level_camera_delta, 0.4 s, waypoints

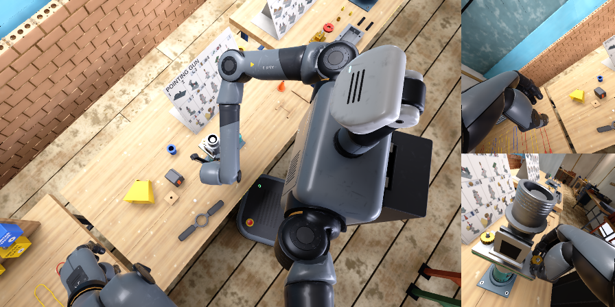R -27 1116 324, -12 98 13, 69 -1 72, 16, tips 16 30 123, 25 62 124, 6 63 124, -13 40 62. L -266 644 -44, 0 100 0, 80 0 -59, 32, tips 17 -23 124, 26 -71 125, 6 -71 124, -13 -40 66. Base. Camera 1302, 0 96 29, 100 0 0

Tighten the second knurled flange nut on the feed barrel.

R501500501500540500501t500499500i500501500m500501500r500500500 L501500500500500500499t500500500i500499500m500500500r500500500 B500500500
